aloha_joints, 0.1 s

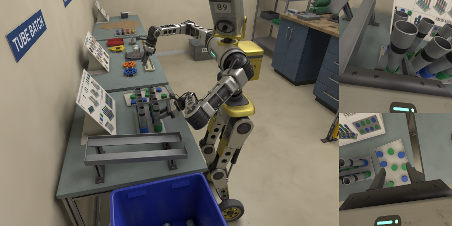R joints 93 77 -87 110 81 -74 30, 473 -362 1067, 42 3 -91, 7 -100 0, 56. L joints 62 32 -109 123 -13 -92 105, 434 81 925, 90 -2 -43, -3 -100 0, 35. Torso joints 466. Base. Camera 482 1165 1665, -9 -83 -55, -99 13 -4
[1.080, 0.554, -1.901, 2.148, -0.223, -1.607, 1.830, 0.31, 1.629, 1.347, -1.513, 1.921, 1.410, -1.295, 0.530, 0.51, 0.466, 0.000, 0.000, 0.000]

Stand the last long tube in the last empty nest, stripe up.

[1.058, 0.550, -1.911, 2.118, -0.248, -1.591, 1.842, 0.01, 1.629, 1.347, -1.514, 1.921, 1.410, -1.294, 0.531, 0.51, 0.466, 0.000, 0.000, 0.000]
